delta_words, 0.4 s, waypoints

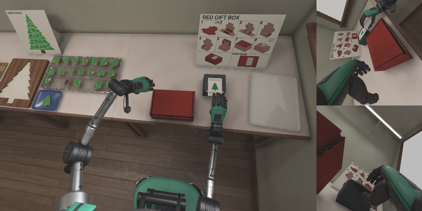R 200 885 391, 11 29 95, 3 -96 28, 34, tips 15 23 124, 21 71 125, 4 72 125, -13 70 122, -27 72 109. L -183 807 426, -21 90 39, -97 -13 -22, 70, tips 15 -5 124, 21 -90 125, 4 -89 125, -12 -90 122, -28 -91 109. Base. Camera 1764, -11 92 38, 99 12 0

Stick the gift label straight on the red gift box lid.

R right 2 down 1 away 16 tipaway 0 close 8t500504500i500495500m500495500r500498500l500498500 L right 0 open 1t500500500i500500501m500500500r500500500l500500500 B500500500
